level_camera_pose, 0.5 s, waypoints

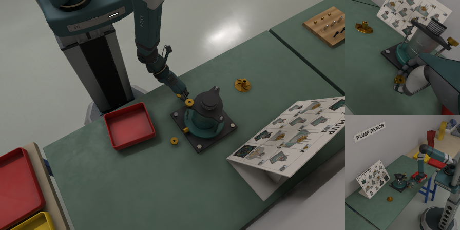R 34 801 507, 15 98 15, 69 0 -72, 23, tips 15 29 124, 24 66 125, 7 67 125. Base. Camera 837, 0 89 45, 100 0 0
R508700377515598515569500428023t500500500i500500500m500500500 B500500500

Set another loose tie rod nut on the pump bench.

R508705377515598515569500428008t500514496i499494499m500493498
